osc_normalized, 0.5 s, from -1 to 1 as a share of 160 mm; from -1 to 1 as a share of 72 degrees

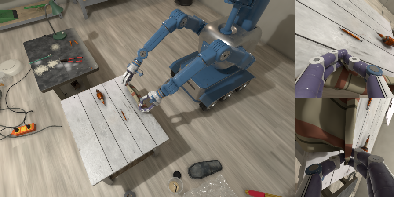R 811 -111 386, 74 20 -65, 57 33 75, 0, tips 0 -5 143, 12 8 145, -12 7 145. L 813 118 387, 74 -19 -64, 15 -89 44, 0, tips 0 5 144, 12 -3 145, -12 -7 147. Camera 1062 588 1266, -30 -48 -83, -85 52 1

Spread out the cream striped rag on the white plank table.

[0.380, -0.002, -0.005, 0.022, -0.092, -0.001, 1.00, 0.000, 0.000, 0.000, 0.000, 0.000, 0.000, 0.000, 0.000, 0.000, 0.381, 0.000, -0.005, -0.021, -0.096, 0.000, 1.00, 0.000, 0.000, 0.000, 0.000, 0.000, 0.000, 0.000, 0.000, 0.000]
